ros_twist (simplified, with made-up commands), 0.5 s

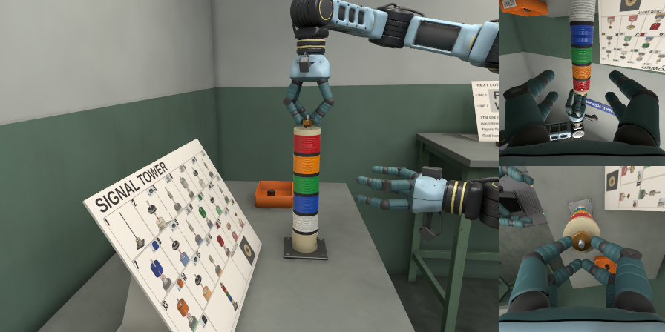R 522 -139 311, 0 0 -100, 99 -17 0, 22, tips 19 -19 130, 19 19 131, -19 6 127, -19 -6 127. L 398 -51 188, 88 -48 0, 48 88 0, 76, tips 19 46 131, 19 -46 131, -19 -46 131, -19 46 131. Base. Camera 551 650 407, 13 -96 -25, -99 -13 -2

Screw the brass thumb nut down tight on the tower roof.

right_twist: {linear: {x: -0.023, y: 0.031, z: 0.000}, angular: {x: 0.01, y: 0.00, z: -2.24}}
right_gripper: {position: 0.007}
right_thumb: {thumb_x: 0.000, thumb_y: -0.006, thumb_z: 0.002}
right_index: {index_x: 0.000, index_y: 0.011, index_z: 0.005}
right_middle: {middle_x: 0.000, middle_y: 0.010, middle_z: 0.004}
right_ring: {ring_x: 0.000, ring_y: -0.010, ring_z: 0.004}
left_twist: {linear: {x: 0.000, y: 0.000, z: 0.000}, angular: {x: 0.00, y: 0.00, z: 0.00}}
left_gripper: {position: 0.076}
left_thumb: {thumb_x: 0.000, thumb_y: 0.000, thumb_z: 0.000}
left_index: {index_x: 0.000, index_y: 0.000, index_z: 0.000}
left_middle: {middle_x: 0.000, middle_y: 0.000, middle_z: 0.000}
left_ring: {ring_x: 0.000, ring_y: 0.000, ring_z: 0.000}
cmd_vel: {linear: {x: 0.000, y: 0.000}, angular: {z: 0.000}}
